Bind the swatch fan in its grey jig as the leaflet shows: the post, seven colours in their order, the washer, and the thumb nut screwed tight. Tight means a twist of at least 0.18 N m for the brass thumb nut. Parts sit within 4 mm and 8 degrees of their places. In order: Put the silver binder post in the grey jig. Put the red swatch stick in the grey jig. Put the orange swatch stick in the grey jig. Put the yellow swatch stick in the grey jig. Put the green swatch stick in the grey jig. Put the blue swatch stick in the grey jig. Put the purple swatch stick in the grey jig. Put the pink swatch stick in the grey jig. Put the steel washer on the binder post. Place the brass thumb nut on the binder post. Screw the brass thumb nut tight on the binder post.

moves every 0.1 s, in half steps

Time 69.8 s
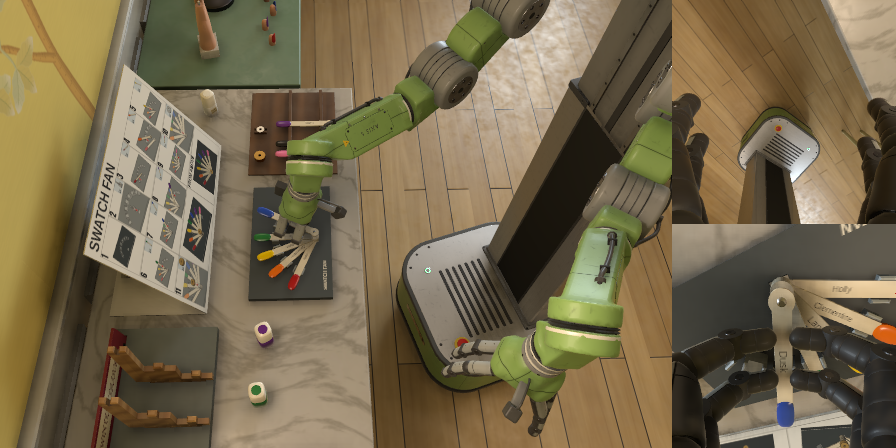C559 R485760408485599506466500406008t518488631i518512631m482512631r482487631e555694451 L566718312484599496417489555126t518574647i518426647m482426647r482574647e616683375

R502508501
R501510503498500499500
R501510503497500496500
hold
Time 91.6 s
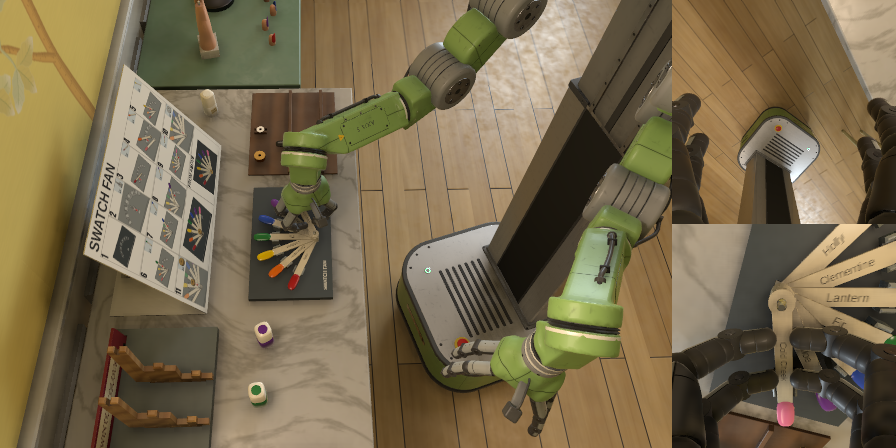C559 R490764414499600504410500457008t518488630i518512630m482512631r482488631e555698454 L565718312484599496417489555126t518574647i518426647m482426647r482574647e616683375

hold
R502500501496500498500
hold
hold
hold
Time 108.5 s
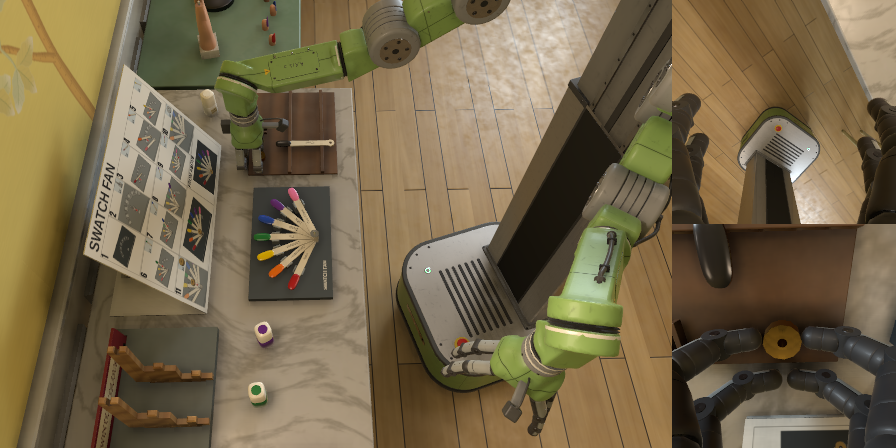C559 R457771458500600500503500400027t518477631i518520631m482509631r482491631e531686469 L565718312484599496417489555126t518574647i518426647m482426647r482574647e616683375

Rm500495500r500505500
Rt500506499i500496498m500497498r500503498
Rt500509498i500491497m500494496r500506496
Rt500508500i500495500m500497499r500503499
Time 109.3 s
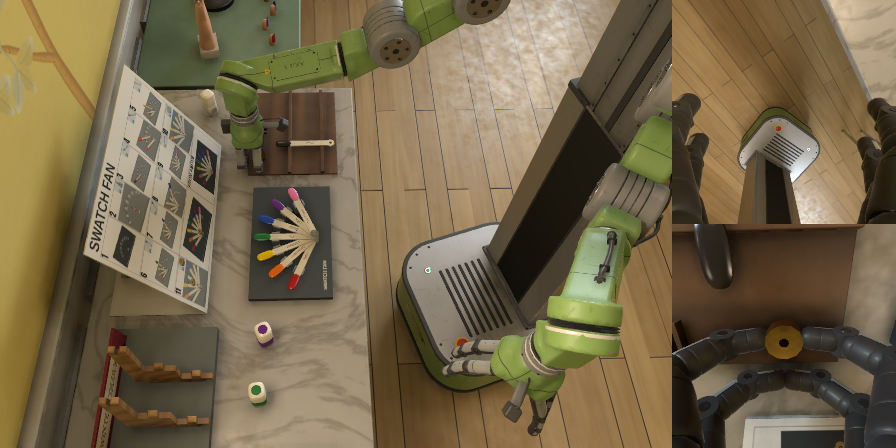C559 R458771458500600500503500400020t518482630i518519630m482506630r482494630e531686469 L565718312484599496417489555126t518574647i518426647m482426647r482574647e616683375

Rt500508496i500487494m500489493r500512493
Rr500512494
hold
R502488501i500489495
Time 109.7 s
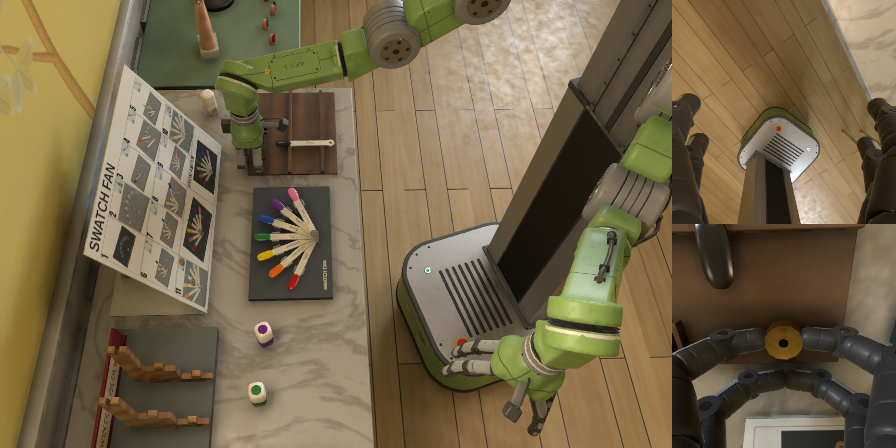C559 R458770458500600500503500400020t518482631i518518630m482506631r482495631e531686469 L565718312484599496417489555126t518574647i518426647m482426647r482574647e616683375

R502476501
R502462496501480507500
R508450488500446518500
R515446478502420525500
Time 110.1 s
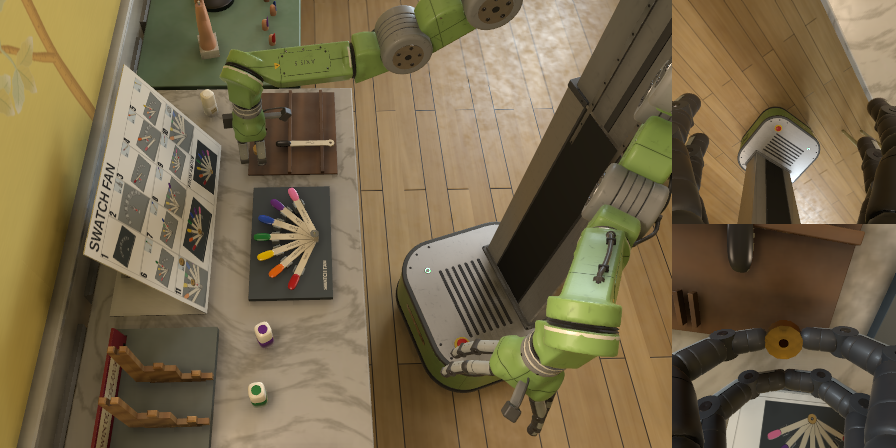C559 R458762457492600499528502404020t518482631i518518630m482506631r482495631e537690469 L565718312484599496417489555126t518574647i518426647m482426647r482574647e616683375

R522450466505408527500
R529460456510406527500
R536472451514404526500
R540484448518404524500
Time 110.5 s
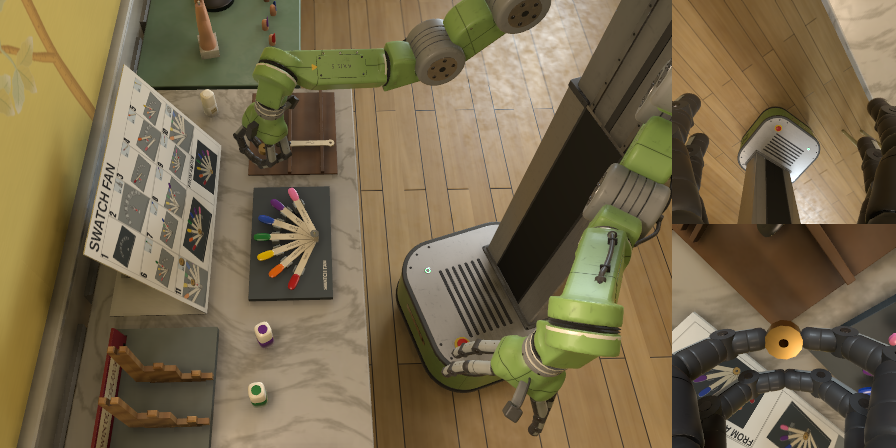C559 R464754447474596495581519445020t518482631i518518630m482506631r482495631e553697469 L566718312484599496417489555126t518574647i518426647m482426647r482574647e616683375

R542492447519404522500
R543496450519406520500
R544498452523406517500
R544500452526406516500
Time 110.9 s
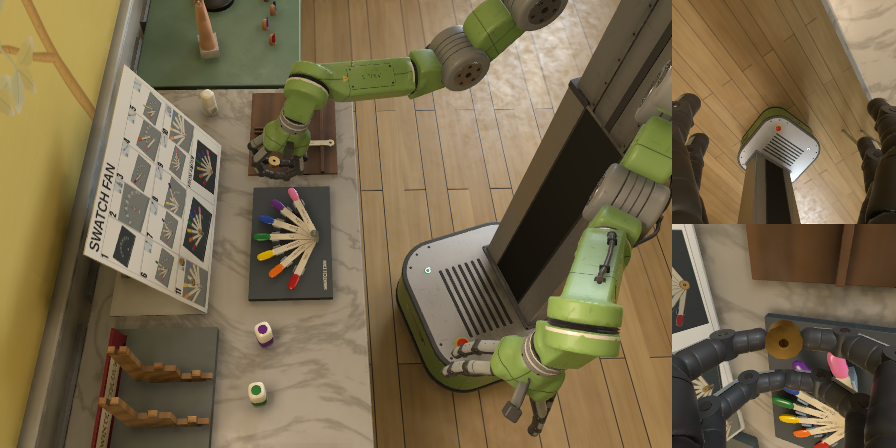C559 R473753436466594490593535513020t518482631i518518630m482506631r482495631e565701469 L566718312484599496417489555126t518574647i518426647m482426647r482574647e616683375

R545504455526406514500
R544504459527408513500
R542504462530408512500
R541502464529406509500
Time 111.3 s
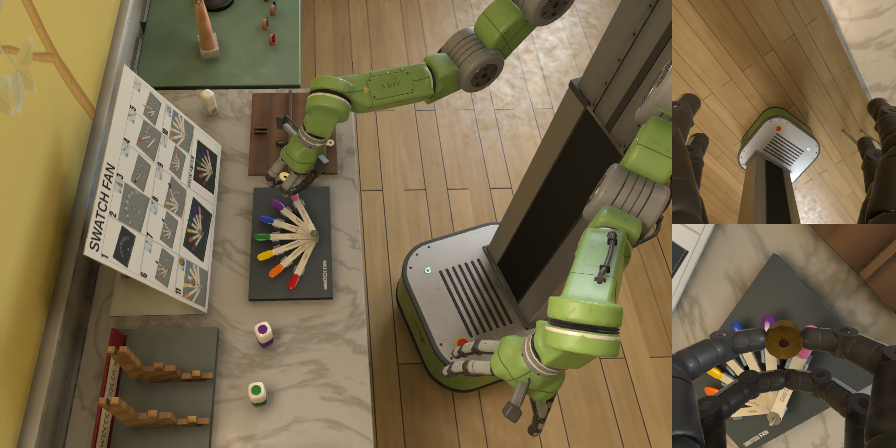C559 R482754427466593486558533574020t518482631i518518630m482506631r482495631e572702469 L566718312484599496417489555126t518574647i518426647m482426647r482574647e615683374

R538502465529406505500
R536500466530406503500
R533500467530406503500
R530498468529404498500
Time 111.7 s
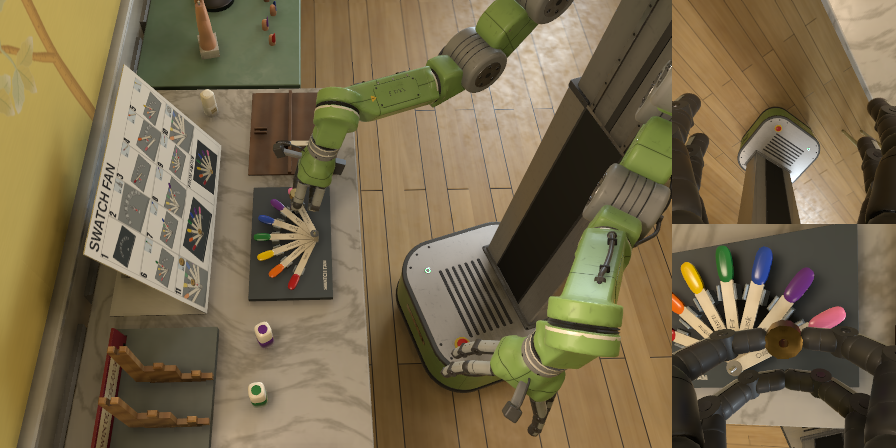C559 R489755419474595486495513599020t518482631i518518630m482506631r482495631e572700468 L566718312484599496417489555126t518574647i518426647m482426647r482574647e615683374

R528498469529406496500
R526498468526406492500
R524500467526406488500
R519502469525406485500
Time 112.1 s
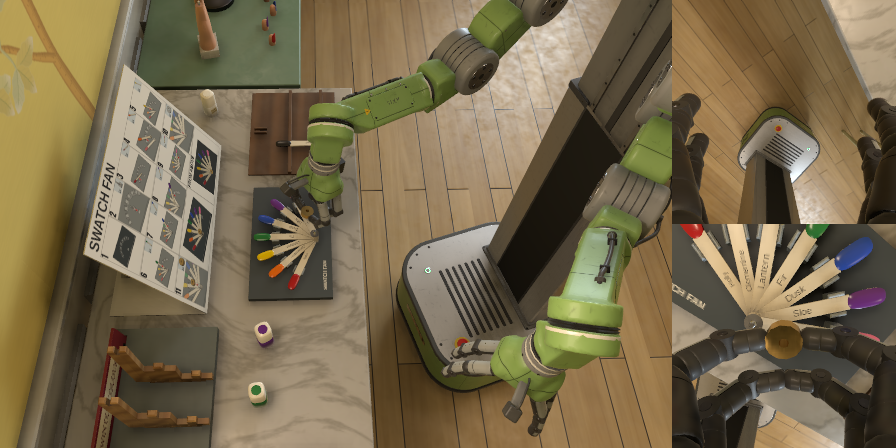C559 R494755413486599491439499579020t518482631i518518630m482506631r482495631e567696462 L566718312484599496417489555126t518574647i518426647m482426647r482574647e616683374

R516510470522408481500
R511516476517428483500
R506518487510460489500
R504514497503484495500
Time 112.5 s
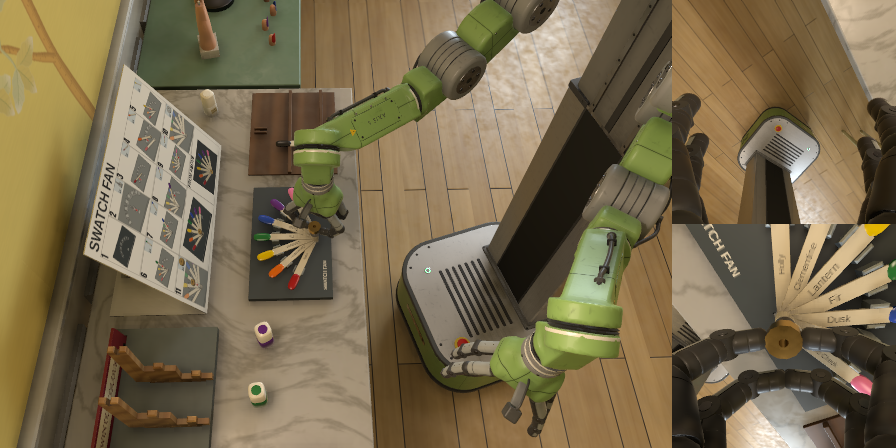C559 R497759408500600501408500538020t518482631i518518630m482506631r482495631e559691455 L565718312484599496417489555126t518574647i518426647m482426647r482574647e616683375

R504506502
hold
hold
hold
hold
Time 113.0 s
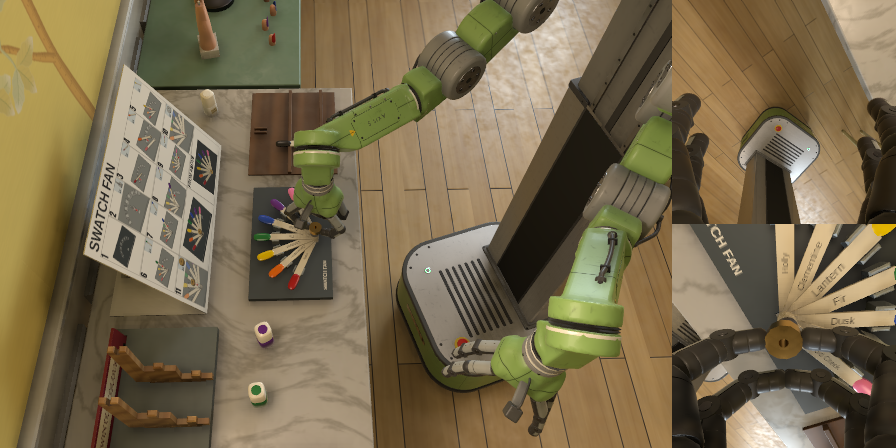C559 R497759408500600500407500537020t518482631i518518630m482506631r482495631e559691454 L566718312484599496417489555126t518574647i518426647m482426647r482574647e616683375

hold
R499500502
hold
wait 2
R501500503
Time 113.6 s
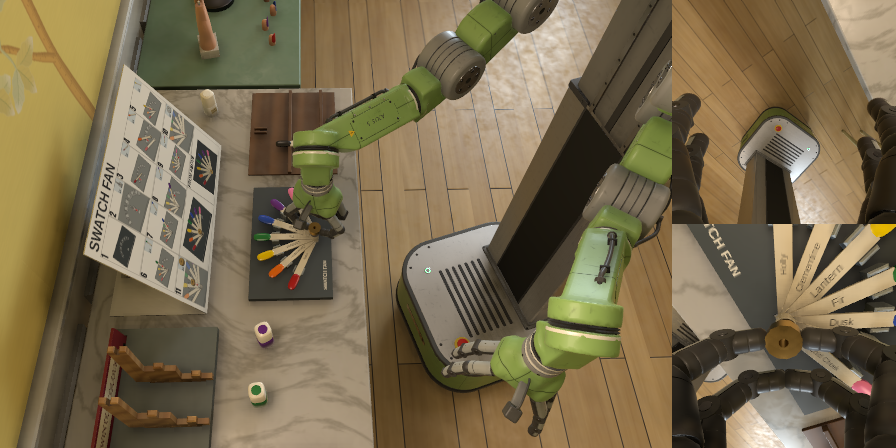C559 R497760408500600500407500538020t518482631i518518630m482506631r482495631e558691454 L566718312484599496417489555126t518574647i518426647m482426647r482574647e616683375

R500500504
R500502504
R501504503
R502504501
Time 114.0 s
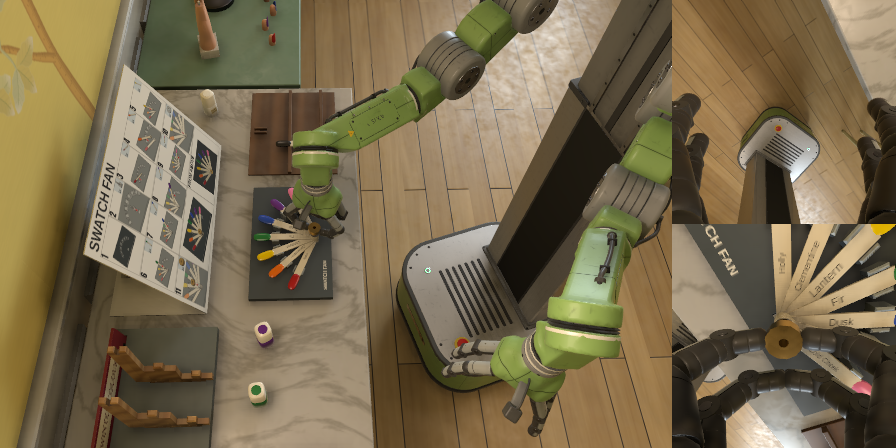C559 R496760409500600500407500538020t518482631i518518630m482506631r482495631e558691454 L566718312484599496417489555126t518574647i518426647m482426647r482574647e616683375

R502504501
R501504503
R501504503t500509495i500489496m500488493
R501502503
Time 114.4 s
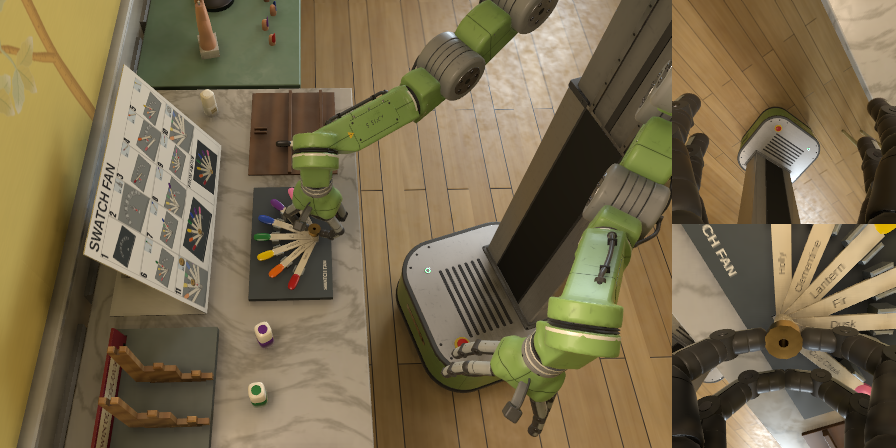C559 R496762409500600500407500538020t518483631i518518630m482506631r482495631e558692454 L566718312484599496417489555126t518574647i518426647m482426647r482574647e616683375

R502502501
hold
hold
hold
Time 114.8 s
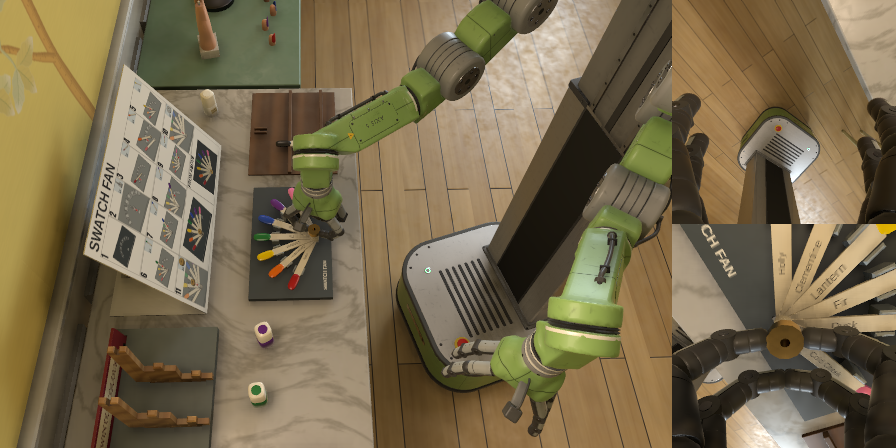C559 R496762409500600500407500538020t518483630i518519631m482506631r482495631e558692454 L566718312484599496417489555126t518574647i518426647m482426647r482574647e616683375

hold
R502498501500508500500
R504498502500518500500
R507498499499540502500
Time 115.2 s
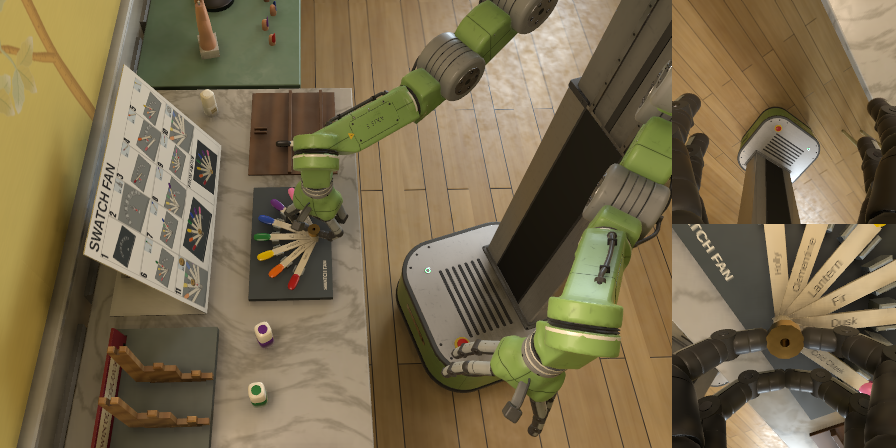C559 R497762409500600500411500546020t518483630i518519631m482506631r482495631e558692454 L566718312484599496417489555126t518574647i518426647m482426647r482574647e616683375

R509500495499562502500
R511500492500584500500e502492496 Le498502499
R511498490500600500500t500507497
R510498489500608500500
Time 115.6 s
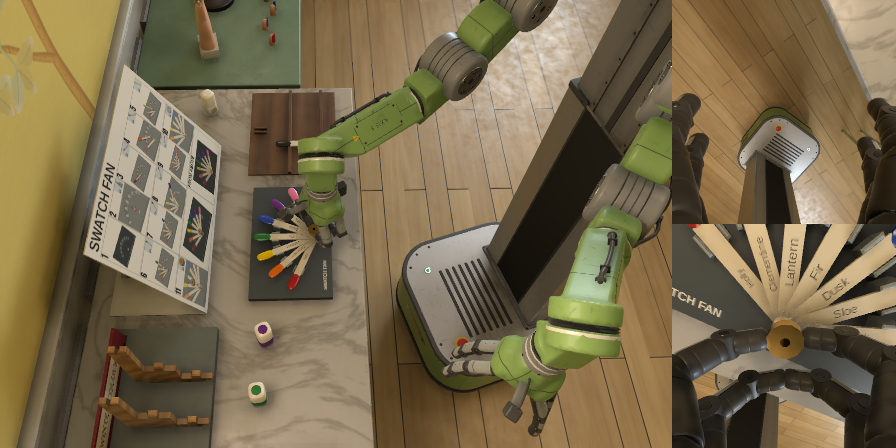C559 R499762406500600500457500590020t518483630i518519631m482506631r482495631e559691454 L566718312484599496417489555126t518574647i518426647m482426647r482574647e615683374

R506500487500608500500
R502500486500608500500
R500498485499608502500
R497500488499608502500
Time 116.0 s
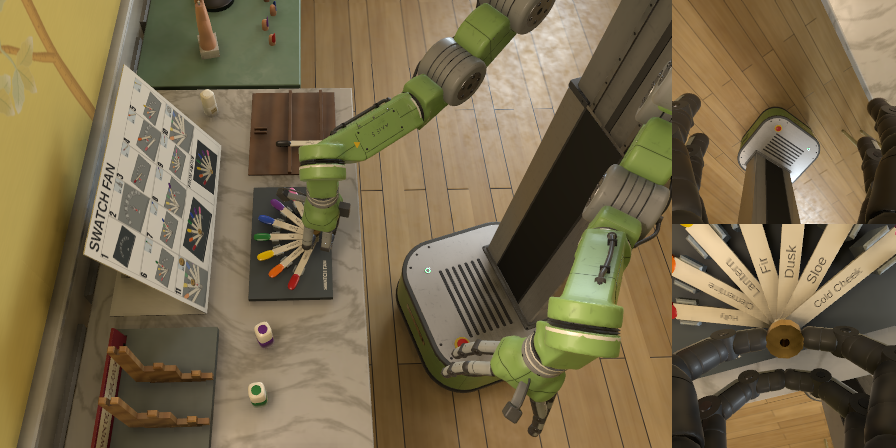C559 R499762403500600500534500594020t518483631i518519631m482506631r482495631e559693452 L566718312484599496417489555126t518574647i518426647m482426647r482574647e615683374

R492500488500608500500
R490500489500608500500
R488498492500608500500
R486498496499608502500
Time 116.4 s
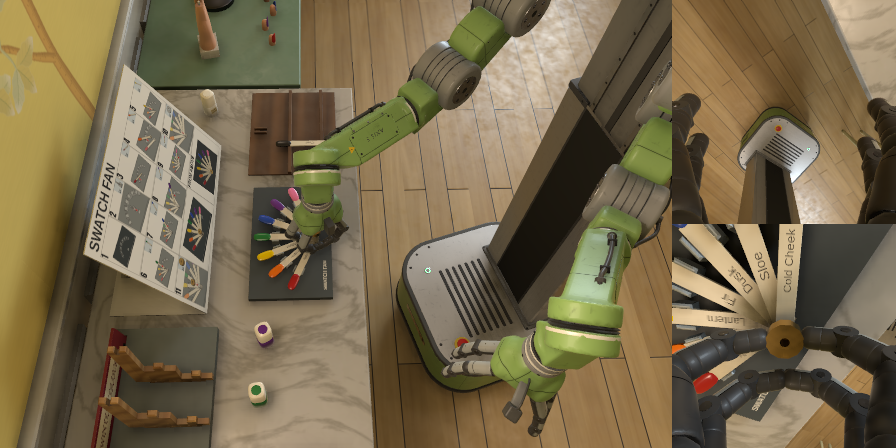C559 R496762401500600500591500542020t518483631i518519631m482506631r482495631e556693450 L566718312484599496417489555126t518574647i518426647m482426647r482574647e615683374

R486500498499610502500
R487500500499608502500
R485498504498608499500
R486498507498608499500
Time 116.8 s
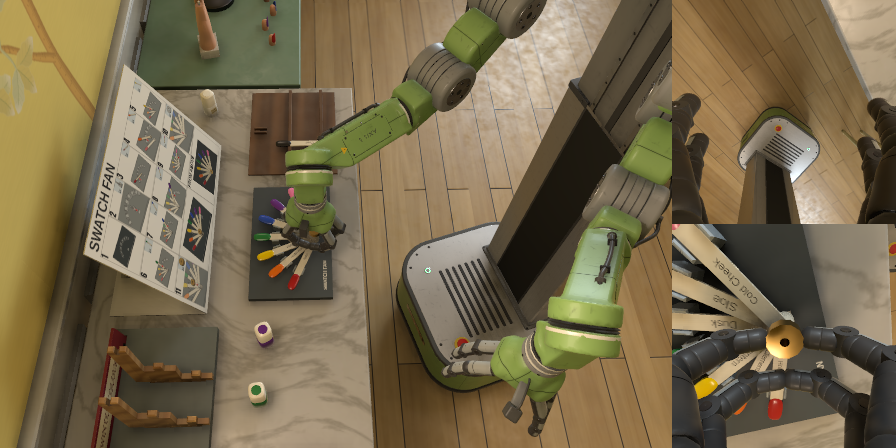C559 R493762400500600500597500474020t518483631i518519631m482506631r482495631e554693449 L566718312484599496417489555126t518574647i518426647m482426647r482574647e616683374

R487500509500608500500
R490500513500608500500
R493498515499608502500
R495498515499608502500i500488494
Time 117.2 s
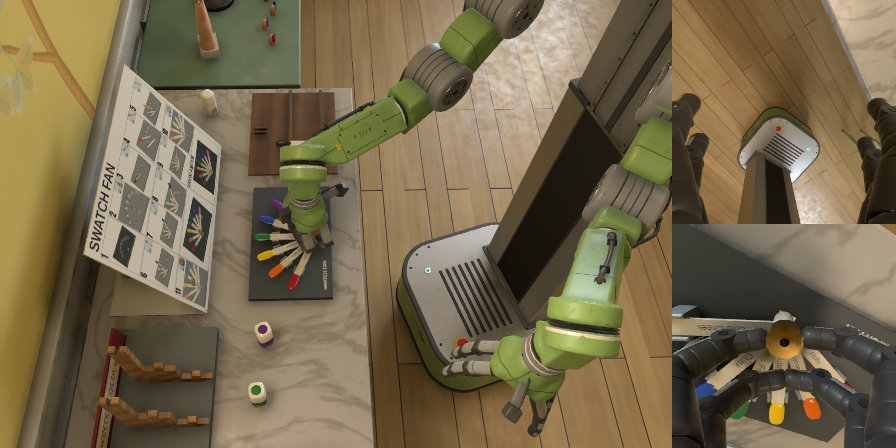C559 R491762403500600500549500413020t518483631i518519631m482506631r482495631e553694449 L566718312484599496417489555126t518574647i518426647m482426647r482574647e616683374

R497500516500608500500
R500500518500610500500
R503498517500608500500
R508500517500608500500
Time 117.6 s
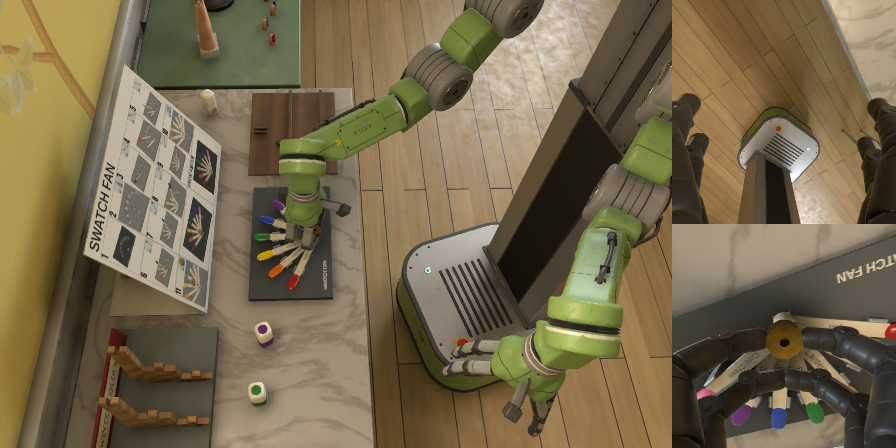C559 R491762406500600500463500407020t518483631i518519631m482506631r482495631e553695451 L566718312484599496417489555126t518574647i518426647m482426647r482574647e616683374

R508500515500600500500
R507500510500564500500
R502500505500524500500
hold
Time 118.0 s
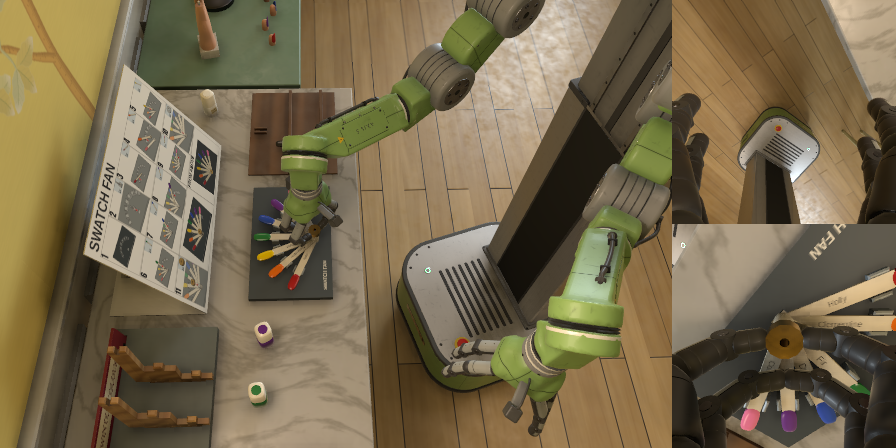C559 R492762408500600500431500428020t518483630i518519631m482506631r482495631e554697452 L566718312484599496417489555126t518574647i518426647m482426647r482574647e616683374

hold
R500498500500494500500t500506497i500491496m500491495r500509495
R501498498500480500500t500502499i500497499m500497498r500503498
R496498494500446500500t500499500i500501500m500501500r500499500
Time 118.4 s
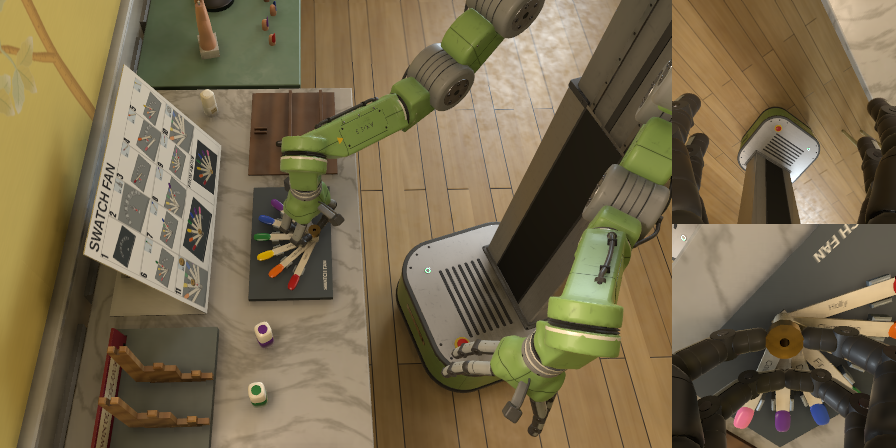C559 R491762407500600500439500420021t518482631i518519631m482506631r482494631e554696452 L566718312484599496417489555126t518574647i518426647m482426647r482574647e615683374

R496498489500412500500t500499500i500501500
R497498488500396500500t500498500i500501500m500502500r500498500
R498498486500394500500t500498500i500502500m500502500r500498500
R500498485500394500500t500494501i500505500m500507500r500493500
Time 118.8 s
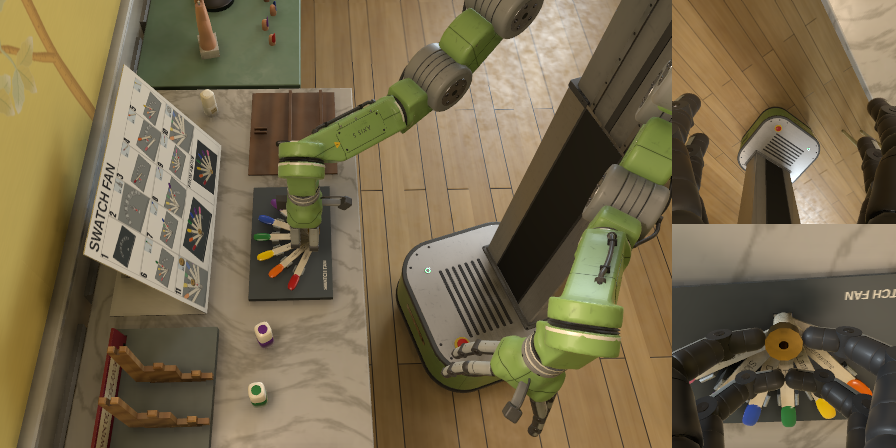C559 R490762404500600501510501400026t518480631i518521631m482509631r482492631e552694450 L566718312484599496417489555126t518574647i518426647m482426647r482574647e616683374

R505498485498394499500t500491501i500509499m500516499r500483499
R509498486498392499500t500493501i500507499
R511498490499394502500t500498500i500503500
R514498493500394500500t500503499i500498500
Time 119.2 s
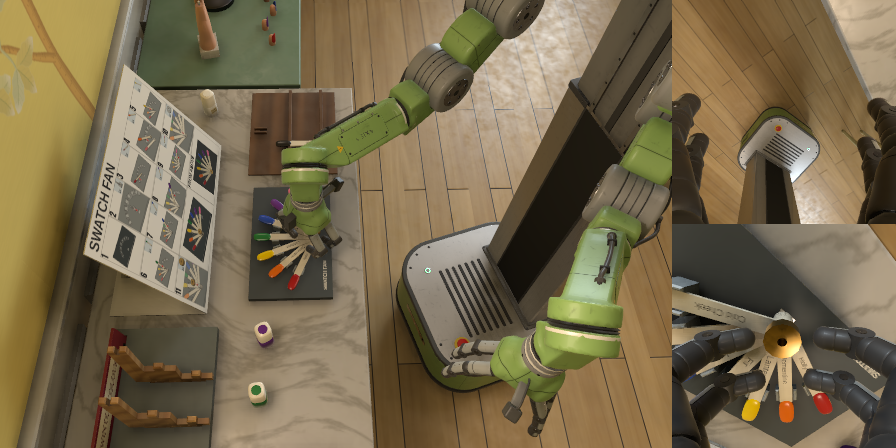C559 R492762401500600500577500436040t518473632i518528630m482523630r482476630e553693449 L566718312484599496417489555126t518574647i518426647m482426647r482574647e616683374

R516498494500394500500i500496500r500499500
R517500497500394500500
R516500499500392500500
R517498501500392500500
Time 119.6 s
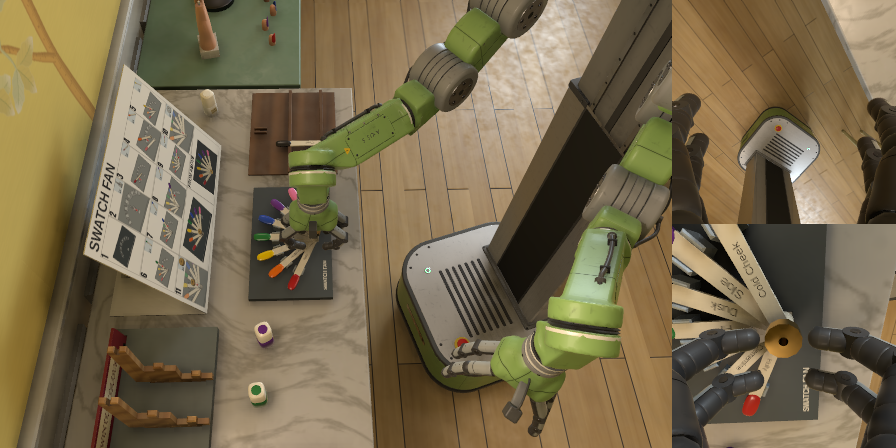C559 R495762400500600500600500510033t518476631i518525630m482524630r482476630e555693449 L566718312484599496417489555126t518574647i518426647m482426647r482574647e616683374

R517498506500394500500
R515498509500394500500
R515498511500394500500
R513500515500394500500
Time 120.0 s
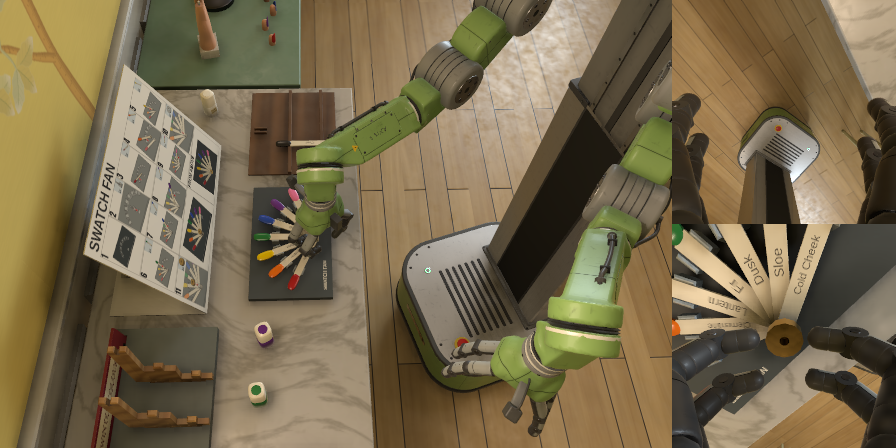C559 R498762402499600500564500577033t518476631i518525630m482524630r482476630e558694451 L566718312484599496417489555126t518574647i518426647m482426647r482574647e615683374

R510500516501392498500
R506500516501392498500
R503498517500394500500
R500498518500394500500
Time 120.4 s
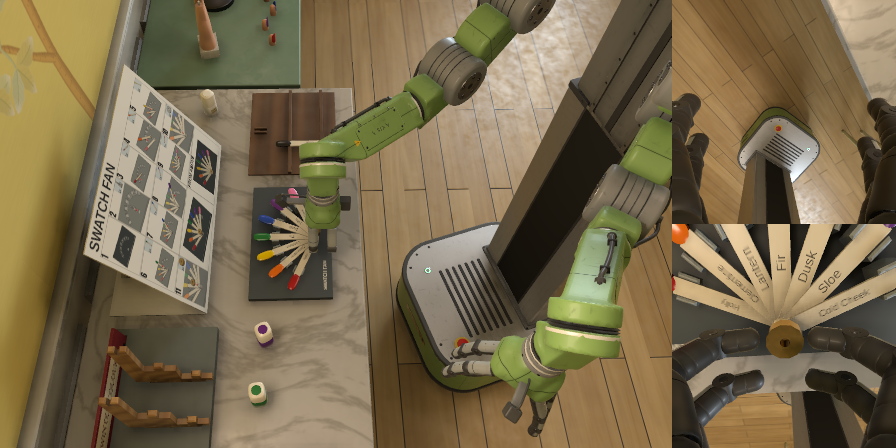C559 R499762405500600500491500600033t518476631i518525630m482524630r482476630e559693453 L566718312484599496417489555126t518574647i518426647m482426647r482574647e615683374

R498498519500394500500
R496500518500394500500
R493500515500400500500
R496500509500438500500
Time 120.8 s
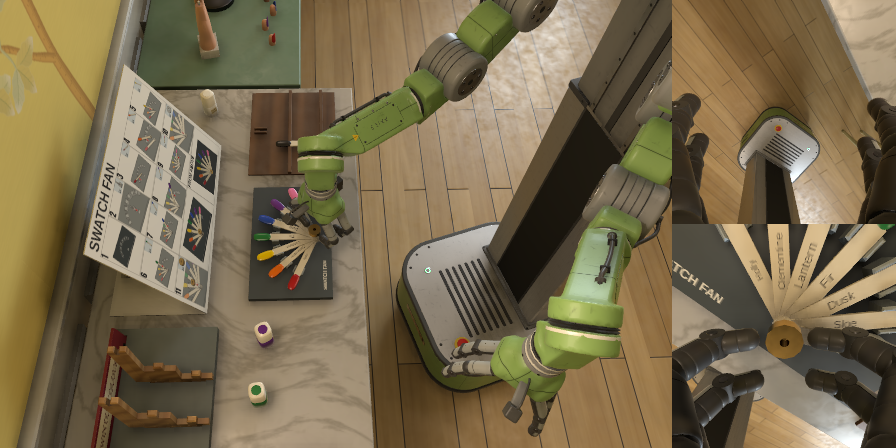C559 R498762408500600500427499568033t518476631i518525630m482524630r482476630e559692454 L566718312484599496417489555126t518574647i518426647m482426647r482574647e615683374

R498498504500476500500
hold
hold
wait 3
R503498504
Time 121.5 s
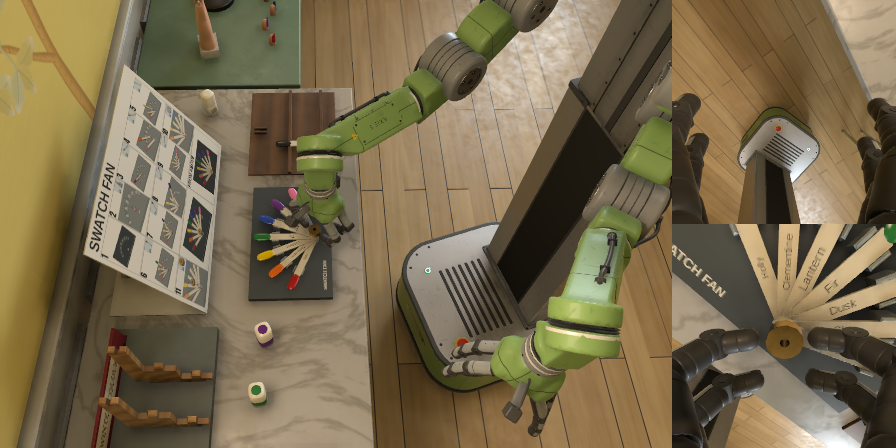C559 R498762408500600500424499565033t518476631i518525630m482524630r482476630e559692454 L566718312484599496417489555126t518574647i518426647m482426647r482574647e615683374

hold
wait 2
Rt500504500i500495500m500495500r500505500
hold
Rt500504500i500495500m500495500
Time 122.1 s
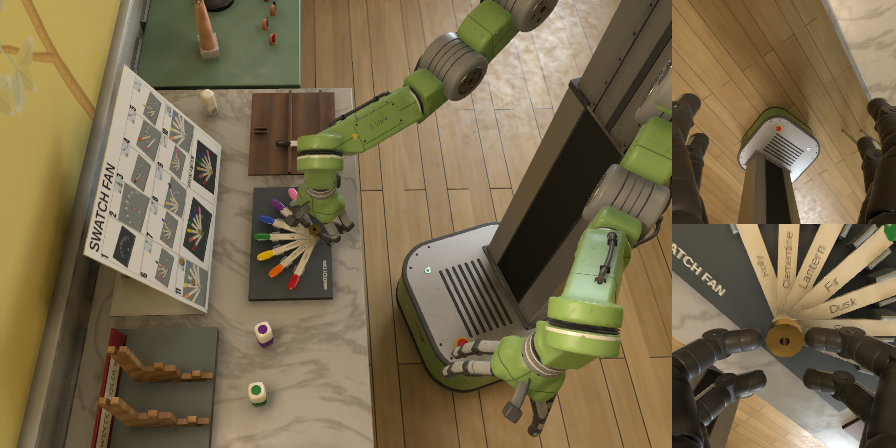C559 R498762408500600500424499565027t518478631i518522630m482521631r482479630e560692455 L566718312484599496417489555126t518574647i518426647m482426647r482574647e615683374

Rt500503500i500495500m500495500r500505500
Ri500500501m500495500r500505500
Rt500500499i500501500m500495500
Rt500498499m500495500r500505500
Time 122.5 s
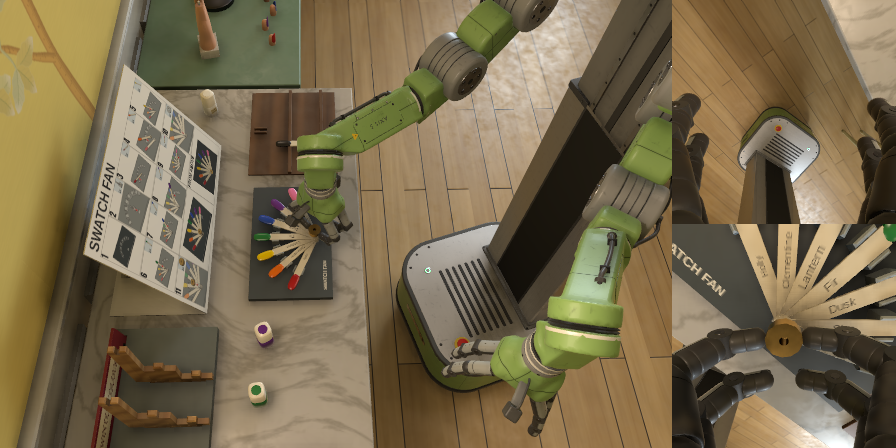C559 R498762408499600500424499565024t518481631i518520631m482516630r482484630e560692455 L566718312484599496417489555126t518574647i518426647m482426647r482574647e615683374

Rm500495500r500505500
Rm500495500
Rm500495500r500505500
Rm500495500r500505500
